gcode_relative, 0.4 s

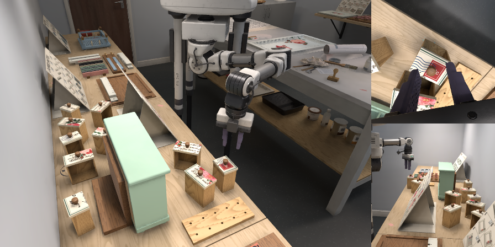R 699 196 180, 0 0 -100, 12 99 0, 36. Base. Camera 1406 208 718, -81 -20 -55, -24 97 0

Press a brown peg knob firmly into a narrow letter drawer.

G91 G1 X16.9 Y-11.1 Z-28.1
